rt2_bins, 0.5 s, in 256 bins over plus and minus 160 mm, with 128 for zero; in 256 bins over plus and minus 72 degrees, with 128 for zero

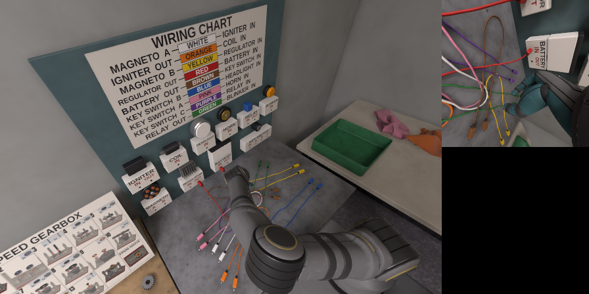R 479 -29 102, -28 -56 -78, 96 -16 -23, 12, tips 13 22 104, 13 57 105, 5 37 62. Base. Camera 124 338 800, 60 -41 -69, -63 -77 -8

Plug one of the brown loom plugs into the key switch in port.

0 89 66 114 122 111 87 217 128 128 128 128 128 128 128 128 128 128 128 128
